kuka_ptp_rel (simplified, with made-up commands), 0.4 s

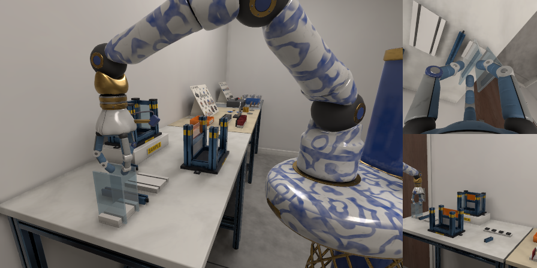R joints -18 47 -43 80 33 66 -90, 595 -81 130, 0 0 -100, 50 86 0, 27, tips 0 -21 147, 19 11 148, -19 11 147. Torso joints 594. Base. Camera 495 427 355, -20 -94 -28, -98 21 1

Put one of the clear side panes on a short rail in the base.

GRIP(0.0)
SET_thumb({thumb_x 0.0, thumb_y 11.6, thumb_z -3.2})
SET_index({index_x -4.9, index_y -2.8, index_z -1.5})
SET_middle({middle_x 4.4, middle_y -2.7, middle_z -1.5})
